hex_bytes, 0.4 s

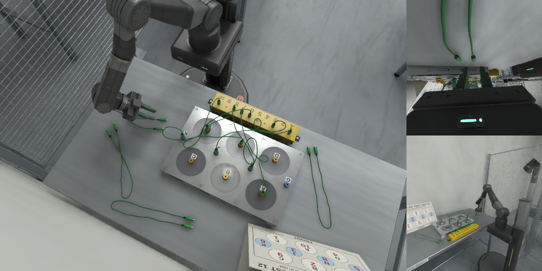R -221 1138 562, 77 64 -6, 8 0 100, 25. Base. Camera 1195, 0 93 38, 100 0 0

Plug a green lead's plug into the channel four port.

8277F19EE7E68197F7C4F800800800
